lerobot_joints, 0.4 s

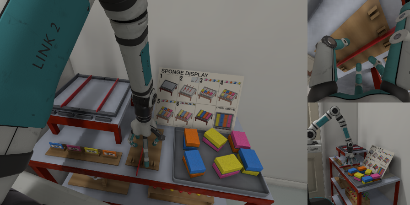R joints 3 41 120 1 18 -101, 491 -18 42, 0 0 -100, -14 99 0, 66, tips 0 -48 147, 113 -37 129, 22 30 147, -22 31 147, -112 -36 130. Torso joints 759. Base. Camera 99 -156 596, 76 20 -62, 29 -96 5
{"j1.pos": 2.6, "j2.pos": 41.5, "j3.pos": 119.9, "j4.pos": 0.7, "j5.pos": 18.5, "j6.pos": -101.1, "grip.pos": 42, "thumb_x.pos": 0.0, "thumb_y.pos": -48.1, "thumb_z.pos": 147.0, "index_x.pos": 112.9, "index_y.pos": -36.6, "index_z.pos": 129.1, "middle_x.pos": 21.5, "middle_y.pos": 29.7, "middle_z.pos": 147.2, "ring_x.pos": -22.5, "ring_y.pos": 30.6, "ring_z.pos": 147.2, "little_x.pos": -112.3, "little_y.pos": -36.0, "little_z.pos": 129.8, "t1.pos": 758.6, "forward.pos": 0.0, "left.pos": 0.0, "turn_left.pos": 0.0}

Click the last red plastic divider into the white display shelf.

{"j1.pos": 2.6, "j2.pos": 41.9, "j3.pos": 119.7, "j4.pos": 0.7, "j5.pos": 18.2, "j6.pos": -101.2, "grip.pos": 20, "thumb_x.pos": 0.0, "thumb_y.pos": -30.1, "thumb_z.pos": 146.8, "index_x.pos": 112.9, "index_y.pos": -36.5, "index_z.pos": 129.3, "middle_x.pos": 10.5, "middle_y.pos": 14.0, "middle_z.pos": 147.1, "ring_x.pos": -11.5, "ring_y.pos": 15.0, "ring_z.pos": 147.2, "little_x.pos": -113.2, "little_y.pos": -36.2, "little_z.pos": 129.3, "t1.pos": 758.6, "forward.pos": 0.1, "left.pos": 0.1, "turn_left.pos": 0.0}
